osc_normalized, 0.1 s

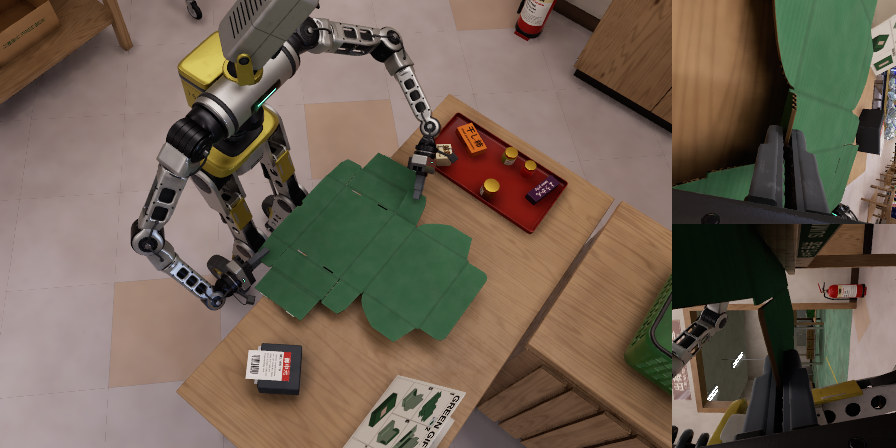R 250 -211 780, 16 99 5, 21 1 -98, 2. L 531 186 883, 37 -77 -52, -12 -60 79, 4. Base. Camera 787 -715 2448, -23 38 -90, 81 59 5

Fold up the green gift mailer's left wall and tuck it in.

[0.000, 0.000, 0.000, 0.000, 0.000, 0.000, 1.00, -0.006, -0.037, 0.030, 0.156, 0.000, 0.018, 0.87, 0.000, 0.000, 0.000]
